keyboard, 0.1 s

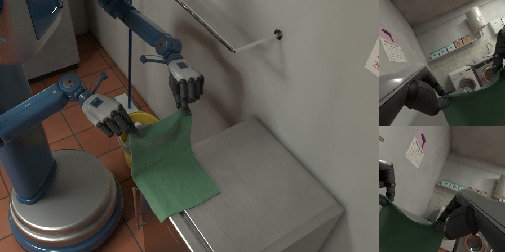R -143 1100 924, 65 69 -32, 42 -68 -61, 0, tips 22 54 178, 25 73 178, 9 64 89, -14 61 79, -31 59 72. L 30 1097 1039, 13 75 -65, -43 64 64, 0, tips 23 -53 177, 24 -73 178, 9 -64 89, -15 -61 79, -31 -59 73. Camera 2176, 3 75 66, 100 -4 0

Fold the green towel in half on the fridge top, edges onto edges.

R> d7 r12 s11 k1 l1 L> d7 r12 s11 k1
